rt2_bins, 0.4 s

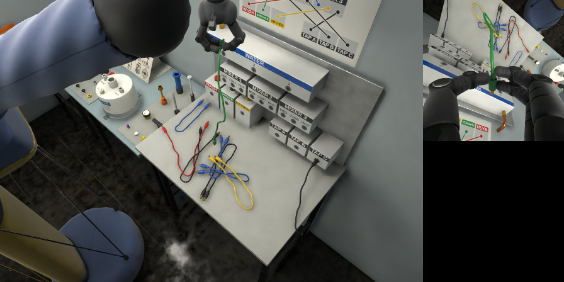R 775 -341 1360, 7 4 -100, -57 82 -1, 7, tips 0 -17 158, 15 10 161, -15 15 160. Base. Camera 254 -969 1961, 35 49 -80, 76 -64 -6

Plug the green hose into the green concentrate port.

0 130 136 112 128 128 128 255 128 128 128 128 128 128 128 128 128 128 128 128
